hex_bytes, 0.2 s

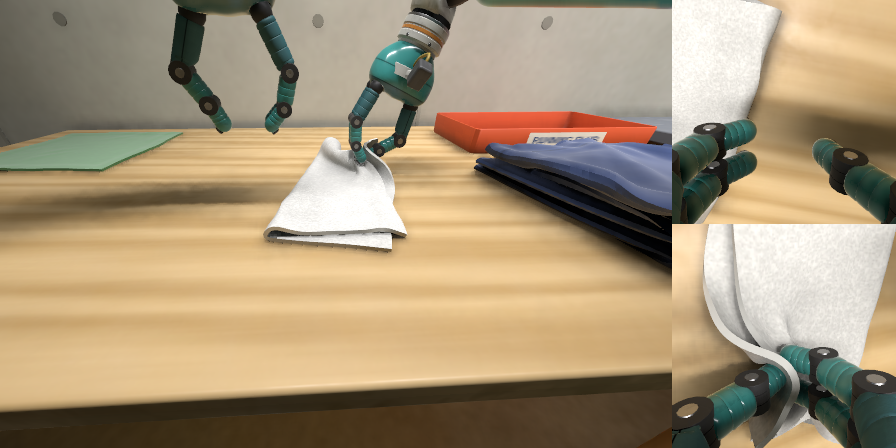R 47 116 399, -40 92 -3, -91 -40 -6, 0, tips 0 -6 145, 12 5 146, -12 5 147. L -97 47 297, 0 100 6, -98 1 -18, 35, tips 0 27 146, 12 -26 147, -12 -25 147. Base. Head 0 32. Camera 154, 0 53 85, 100 0 0

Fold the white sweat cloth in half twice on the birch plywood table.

800800800800800800D69800646897800979865800987870800800800800800800B8B800800800800800800800800800800800800800800
